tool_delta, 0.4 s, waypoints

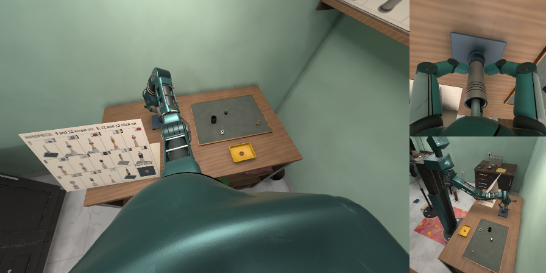R -251 594 516, 1 100 1, 99 -1 -10, 31, tips 0 -25 136, 19 11 135, -21 12 136. Base. Camera 1493, 0 86 52, 100 0 0

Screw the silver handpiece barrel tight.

R500499499501499454491t500506500i497499501m504498500 B500500500
